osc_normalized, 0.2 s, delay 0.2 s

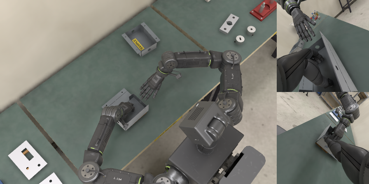R 436 -194 938, 2 -10 -99, 15 98 -10, 23, tips 46 87 63, 22 118 85, 3 129 86, -15 121 82, -34 104 71. L 469 -9 884, 0 -1 -100, -9 100 -1, 60, tips 12 -1 104, 17 -74 105, 3 -74 105, -10 -76 102, -23 -78 91. Base. Camera -41 461 2469, 31 -34 -89, -75 -66 -1

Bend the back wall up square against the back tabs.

[0.012, 0.030, -0.047, -0.074, 0.009, -0.005, 0.45, 0.000, 0.000, 0.000, 0.000, 0.000, 0.000, 0.000, 0.000, 0.000, 0.000, 0.000, 0.000, 0.000, 0.000, 0.000, 0.002, 0.002, -0.001, 0.000, 0.000, 0.000, -0.44, 0.000, 0.000, 0.000, 0.000, 0.000, 0.000, 0.000, 0.000, 0.000, 0.000, 0.000, 0.000, 0.000, 0.000, 0.000, 0.000, 0.000, 0.000]
